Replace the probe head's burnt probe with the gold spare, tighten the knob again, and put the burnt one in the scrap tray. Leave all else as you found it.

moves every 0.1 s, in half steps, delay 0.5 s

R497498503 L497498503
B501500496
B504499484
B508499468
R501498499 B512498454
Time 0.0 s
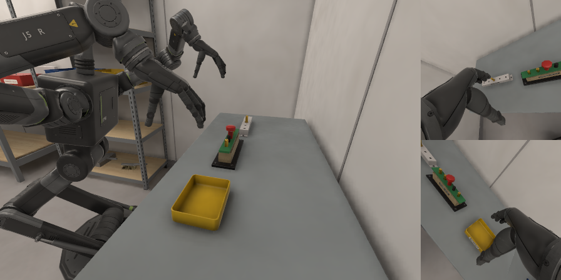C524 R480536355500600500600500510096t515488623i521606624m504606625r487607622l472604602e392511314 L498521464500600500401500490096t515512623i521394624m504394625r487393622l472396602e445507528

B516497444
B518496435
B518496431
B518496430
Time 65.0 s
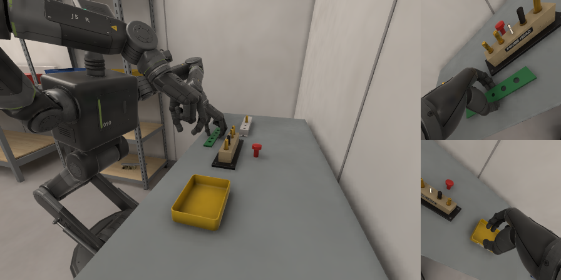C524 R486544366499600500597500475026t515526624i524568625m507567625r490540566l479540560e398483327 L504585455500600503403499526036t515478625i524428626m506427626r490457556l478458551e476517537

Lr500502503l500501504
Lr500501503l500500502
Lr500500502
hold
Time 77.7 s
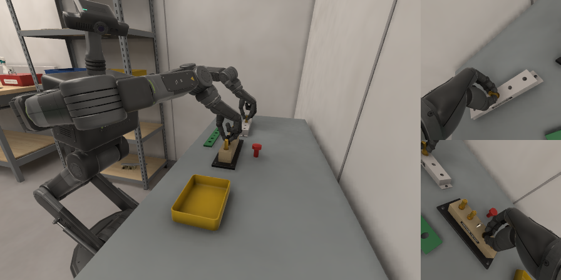C524 R516568408500600500600500509006t515536624i524557625m506556625r490540564l479539558e444522341 L545574486499600499403500526004t516463624i524445626m507442625r490460564l479461557e466525550

R497482500r500500497l500501498 L497480500m500506497r500499498l500499498
R497470500 L499468499l500499498
R496460498 L499458499
R497448497m500496498r499501499l500501499 L497446497t501490497r499499499l500499499e502478493
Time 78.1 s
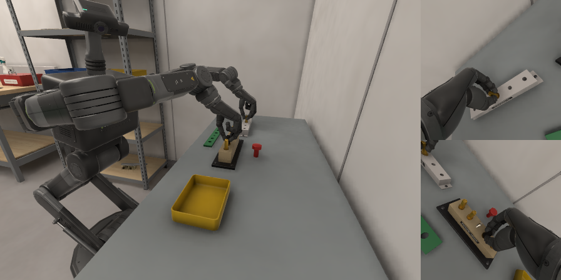C524 R516568408500600500600500509006t516536624i523557625m506556625r491540561l479539555e444522341 L545574486499600499403500526004t515463624i524447625m506443626r491460560l479460555e466525550

R497432497t499508497m499495498 L494432497i498504499m500507497
R493426481t500509497i499495498l500501499 L492418486r499499499
R484432454t500510497m499494498r500501499l500501499 L484410466t501489497r500499499
R475454422 L476422437t501489496r500498499
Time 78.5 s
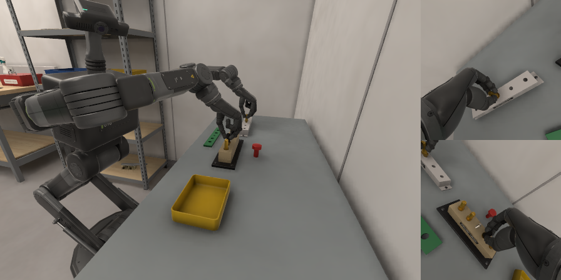C524 R516566408500600500600500509005t516536624i523557625m507555626r491540558l479540553e444521341 L545571487499600499403500526003t515463624i524447625m506443626r491459558l479459552e466524550

R468480403r500501499e451498434 L467446413i499505498e522456462
R466500392r500502499 L461474399e524458458
R466504392 L459490396e527458450
R466504394 L459498396e528462446
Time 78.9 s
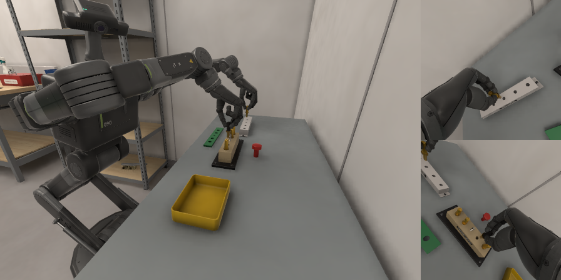C524 R516554407500600500600500509005t515536624i523557625m506555626r490541557l478541552e443516342 L545559486500600499403500526003t515463624i524446625m506443626r490458557l478458551e466520548

R466504394 L459498396e531464437
R466506394 L457498394e530464433
R466506392 L457496394e527462427
R466504392 L457496394
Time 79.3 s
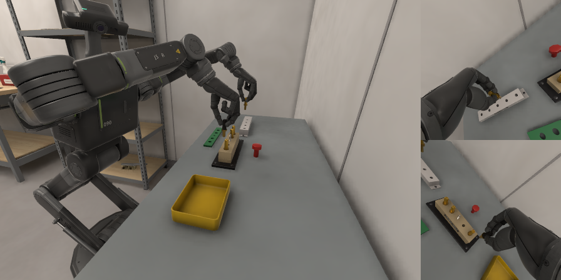C524 R511549390500600500600500508004t515536624i523556625m506555626r490542556l478542551e433515330 L539548470500600499403500526003t515463624i524447625m506443626r490457556l478458551e471512541

R467504393 L459498396
R467504399 L460498394
R470504407 L460498394e515470408
R476502426 L460500400e509472405
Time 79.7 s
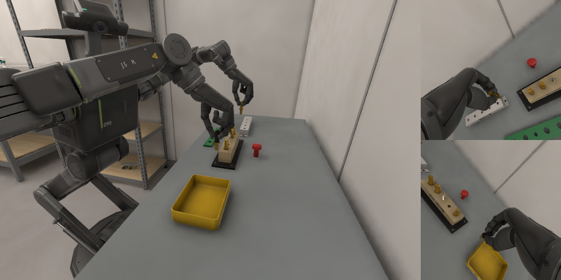C524 R504550369500600500600500509004t515536624i523556625m506555626r490543556l478542551e420519317 L532548450499600500403499526003t515463624i524447625m506443626r490457556l478458551e476504529

R483500450499500501500t499509497m500495497 L460506403e508480407
R489498474 L469524424499500499500
R496498490 L483552459
L495560489
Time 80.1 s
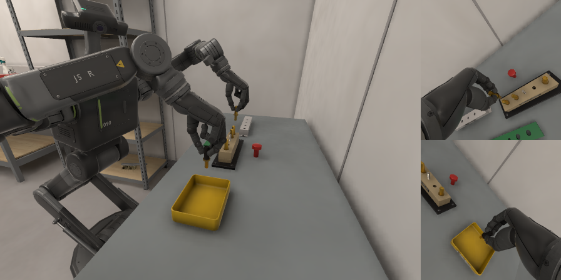C524 R498552347500600500600500509004t515536624i523556625m506555626r490543556l478542551e407524309 L524548429499600500403500526003t515463624i524447625m506443626r490457556l478458551e481498513

R500496506 L499550501
L497528503
hold
hold
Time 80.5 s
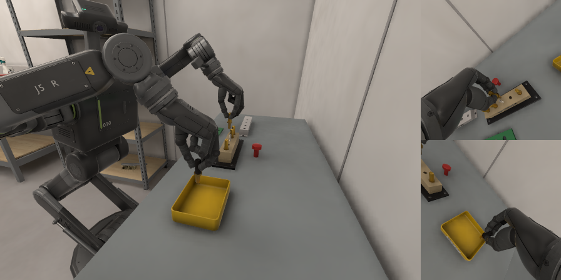C524 R494552335500600500600500509004t515536624i523556625m506555625r490543556l478542551e401526306 L516550409500600500403500526003t515463624i524447625m506443626r490457556l478458551e483494495

hold
L500498503
hold
hold
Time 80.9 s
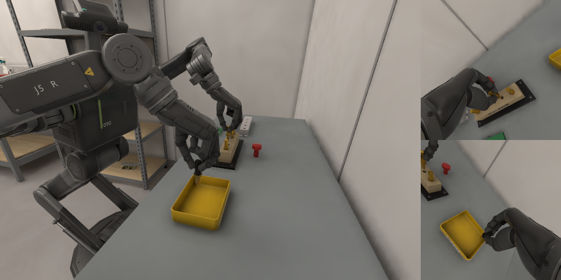C524 R494552335499600500600501509004t515536624i523556625m506555625r490543556l478542551e400527306 L516560407500600499403500526003t515463624i524447625m506443626r490457556l478458551e486498493

R501496504 L500498506
R503496506 L501498507
hold
hold
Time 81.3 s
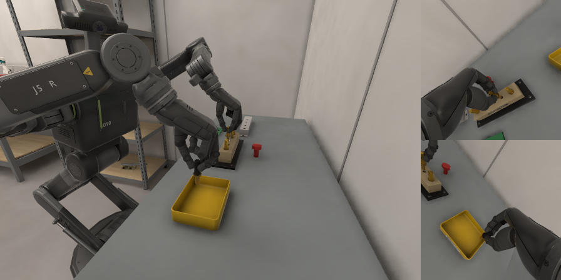C524 R494552335499600500600501509004t515536624i523556625m506555625r490543556l478542551e400527306 L516560407500600499403500526003t515463624i524447625m506443626r490457556l478458551e486498493

Lt500489497i499504499m500508496
hold
hold
L499502501
L497508500500500497500
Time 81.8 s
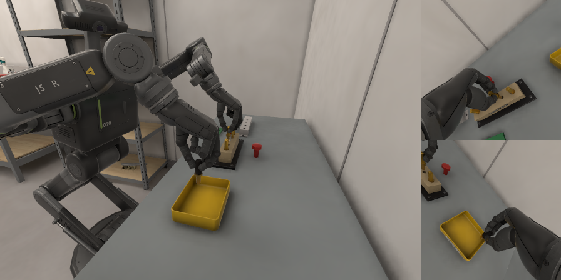C524 R495552336499600500600501509004t515536624i523556625m506555625r490543556l478542551e401526306 L516560408500600499403500526003t515463624i524447625m506443626r490457556l478458551e486498494

L497512500
L497512500500500497500e499496493
L499510501e500500494
L500506503e502502496
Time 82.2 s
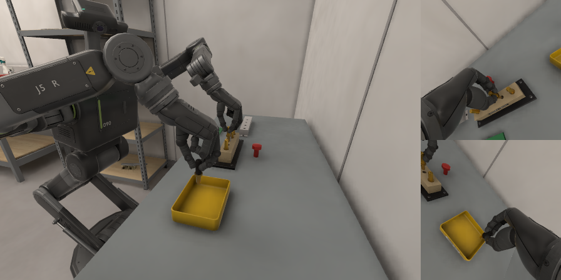C524 R495552336499600500600501509004t515536624i523556625m506555625r490543556l478542551e401526306 L516560408500600499403500526003t515463624i524447626m506443625r490457556l478458551e486498494

L500504503
hold
hold
hold
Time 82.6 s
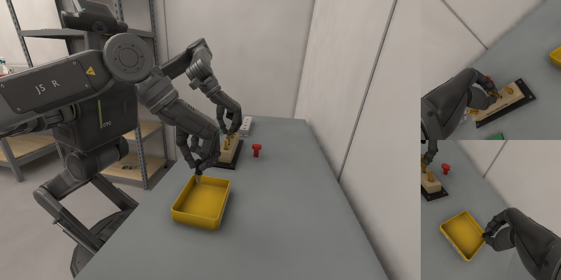C524 R495552336499600500600501509004t515536624i523556625m506555625r490543556l478542551e401526306 L516563407501600500403501526003t515463624i524447626m506443625r490457556l478458551e486498493

L499506501
L499514501
L498520504
L498520504t501492497i499503498m500506497
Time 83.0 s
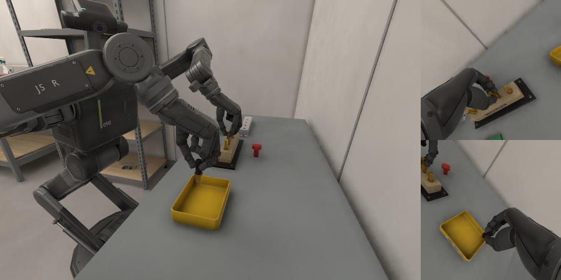C524 R495552336499600500600501509004t515536624i523556625m506555625r490543556l478542551e401526306 L516564407502600500403502526003t515463624i524447626m506443625r490457556l478458551e486498492

Lt500497499i500501499m500502499
L499504501t500501500i500499500m500499500
Lt500501500i500499501m500499500
Lt500502500i500498500m500498500
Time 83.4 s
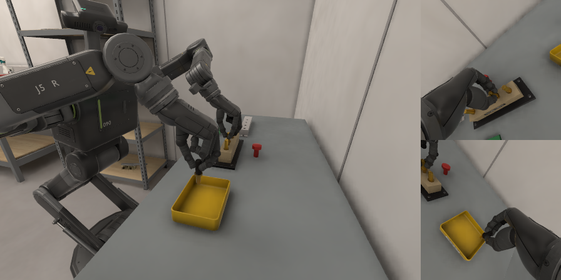C524 R495552336499600500600501509004t515536624i523556625m506555625r490543556l478542551e401526306 L516566407502600500403502526003t515463624i524447626m506443625r490457556l478458551e487499492

Lt500502500i500498500m500498500
Lt500505500i500492500m500495500r500501501l500501501
Lt500506500i500490500m500493500r500500503l500500503
Lm500496500r500502506l500501504
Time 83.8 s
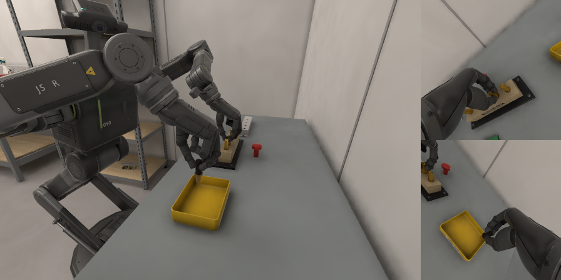C524 R495552336499600500600501509004t515536624i523556625m506555625r490543556l478542551e401526306 L516568407502600500403502526006t515464625i524446625m506441626r490457556l478458551e487500492

Lt500502500i500497500r500501503
Lr500503504l501502505
Lr500502504l501502503
Rt498509497i499495498 Ll501501503
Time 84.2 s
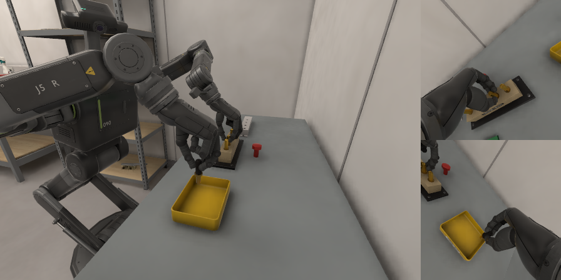C524 R495552336499600500600501509004t515536624i523556625m506555625r490543556l478542551e401526306 L516569407502600500403502526014t515468625i524441626m506437626r490457557l478459552e487500492

hold
Lr500499502l500500501
Ll500500501
hold
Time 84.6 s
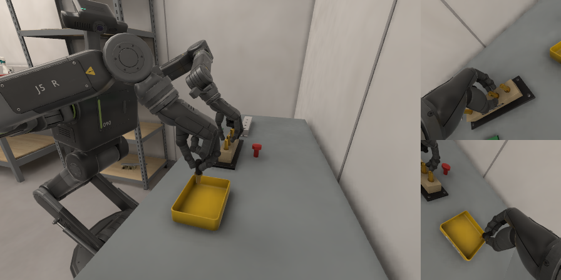C524 R495552336499600500600501509004t515536624i523556625m506555625r490543556l478542551e401526306 L516569407502600500403502526021t515471625i524435626m506434626r490460562l478460557e487500492

hold
L498486504t500505500i500495500m500496500
L498472504t500509500i500490500m500491500
L497448511
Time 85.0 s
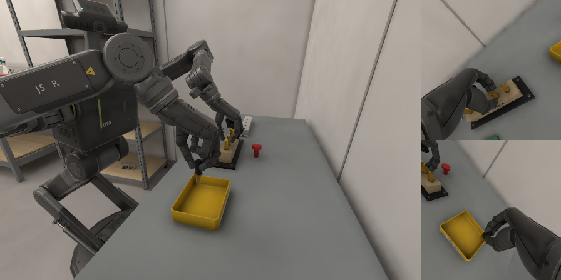C524 R495552336499600500600501509004t513536624i523556625m506555626r490543556l478542551e401526306 L516569407502600500403502526021t515471625i524435626m506434626r490460565l479461559e487500492

Rt501509497 L494434522e481472526
L486444555t500502500e479476556
L478470587e478490584
L475490610501500501500e478506604
L473500611e475516607
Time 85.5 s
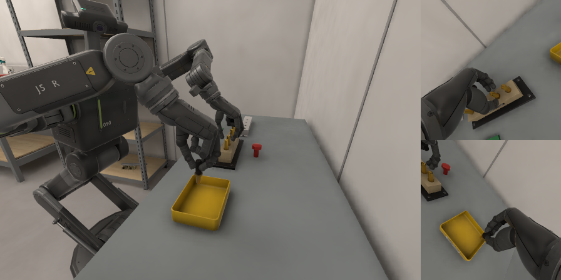C524 R495552336499600500600501509004t513536624i523556625m506555626r490543556l478542551e401526306 L516566408502600500403502526030t515475625i524431626m506431626r490460566l479461560e487500492

L472502610e469522607
L473502608e463530607
L473508608501500501500e458538606
L475518601501500504500
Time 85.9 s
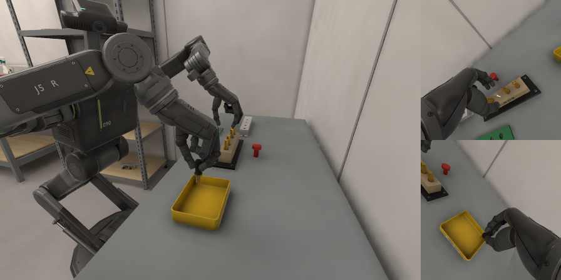C524 R495552335500600500600500509005t514536624i523556625m506555625r490543556l478542551e401526306 L514556417502600499403502526040t515480625i524426626m506426626r490460566l479461560e483495503

L480540574
R499498501 L489560546
L494558520
L497540506
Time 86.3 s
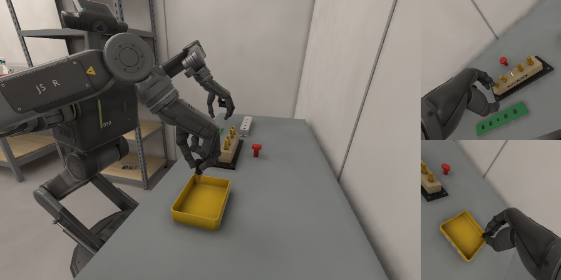C524 R495552336499600500600501509005t514536624i523556625m506555625r490543556l478542551e401526306 L509557439502600500403502526040t515480625i524426626m506426626r490460566l479461560e477500524

L497516500
L497504500
hold
hold
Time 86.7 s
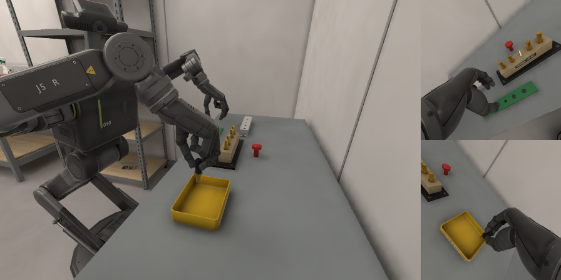C524 R495552336499600500600501509005t514536624i523556625m506555625r490543556l478542551e401526306 L505564454500600500403500526040t515480625i524426626m506426626r490460566l479461560e471509540

L499498501
hold
hold
hold
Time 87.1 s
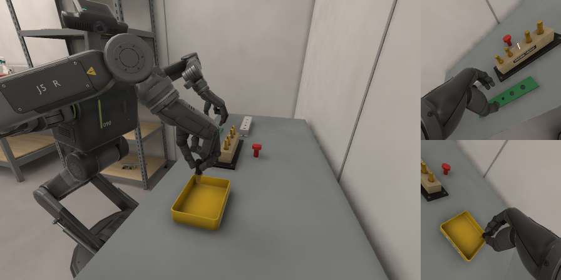C524 R495552336499600500600501509005t514536624i523556625m506555625r490543556l478542551e401526306 L505570455500600500403500526040t515480625i524426626m506426626r490460566l479461560e472512540

hold
L499498499t500501500i499499500m500501499
Rt502509497 Lt500508501i498491501m499509495
Lt500519501i495480501m499526477
Lt500526499i493474498m499527462
Lt500524498i494479497m499518459
Li495487497m500506476
Li497495499m501501489
Lm501501495
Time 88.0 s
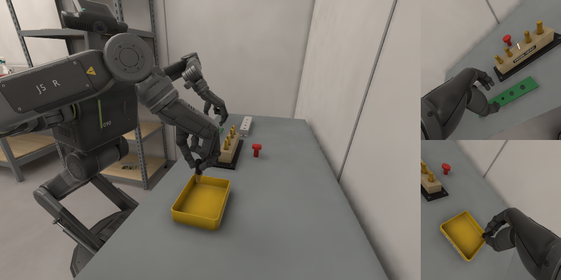C524 R495552336499600500600501509005t514536624i523556625m506555625r490543556l478542551e401526306 L505570455500600500403500526044t515485625i523420627m506432622r490460566l479461560e472512540

hold
hold
Lm500500499
hold
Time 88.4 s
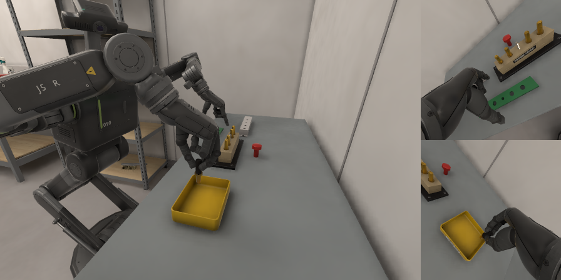C524 R495552336499600500600501509005t515536624i523556625m506555625r490543556l478542551e401526306 L505570455500600500403500526071t515511623i516394624m506456579r490460566l479461560e472512540

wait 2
Lt500498501i500501500
L499502501t501487502i500506501
L499508501t501484501i500511501
L497514503t500485497i500509500
L497516503t500489491e501502499
L497518500499502499500t500488483i500507490e501500499
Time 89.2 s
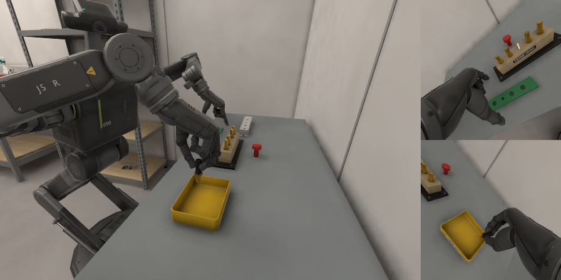C524 R495552336499600500600501509005t515536624i523556625m506555625r490543556l478542551e401526306 L505570455500600500403500526071t515512623i515396624m506456574r490460566l479461560e472512540

L499516499i500510485e503502497
L499518501i501511483
L499518501t500498499i500502499
L499518501t500494498i500503502m500500498r500500498l500500498
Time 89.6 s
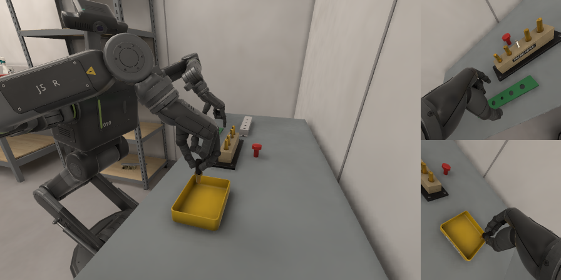C524 R495552336499600500600501509005t515536624i523556625m506555625r490543556l478542551e401526306 L505572455500600500403500526047t515495623i515409626m506456574r490460566l479461560e472513540

L499518501t500499499i500500499m500500499r499500500l501500500
L497518500t500496499i501506495m500500499r500500499l500500499
Rt500509498i499494498 L497520500t501493499i502509494m500500497r500500497l500500498
L497524500t500502500i500499497m500500501r500500501l500500501
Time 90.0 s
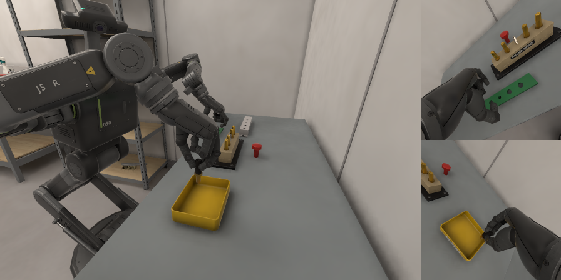C524 R495552336499600500600501509005t515536624i523556625m506555625r490543556l478542551e401526306 L505576455500600500404500527030t516484607i516422610m506456574r490460566l479461560e473513540

L499528501
L497530503t500506501r500500502e508528503
L499530501e510532502
L499526501e509522497
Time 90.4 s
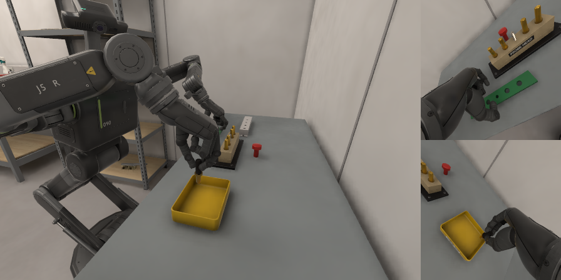C524 R495552336499600500600501509005t515536624i523556625m506555625r490543556l478542551e401526306 L505580455500600500404500527025t516480606i516425610m506456573r490460565l479461559e473515540

L500518500
hold
L499502501
hold
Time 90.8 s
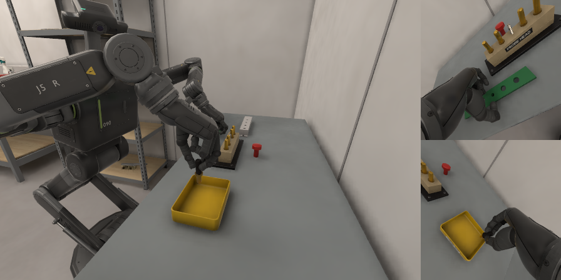C524 R495552336499600500600501509005t514536624i523556625m506555625r490543556l478542551e401526306 L504586455500600500404500527028t516483607i516423607m506456574r490460566l478461560e475518539

Lt501494499i501505500
hold
hold
Lt500498500i500505500
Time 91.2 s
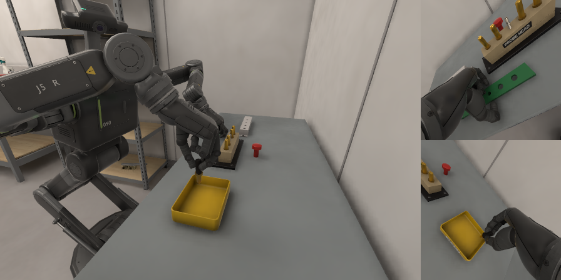C524 R495552336499600500600501509005t514536624i523556625m506555625r490543556l478542551e401526306 L505589455500600500404500527029t516483607i516422607m506456574r490460566l479461560e476521539

hold
Lt500501500i500502500
Lt500499499i501503499m500500499r500500499l500500499
Lt500494498i501507497m500500497r500500497l501500497
Lt500490497i501510496
